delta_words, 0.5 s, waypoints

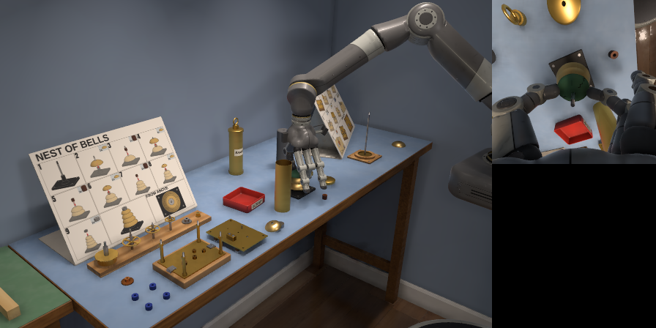R 174 636 1419, 0 100 0, 39 0 -92, 45, tips 0 -37 160, 30 107 170, 0 32 160, -30 107 171. Camera 701, 0 39 92, 100 0 0

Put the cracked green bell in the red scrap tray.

R up 32 close 16t500503497i500494503m500494498r500498501
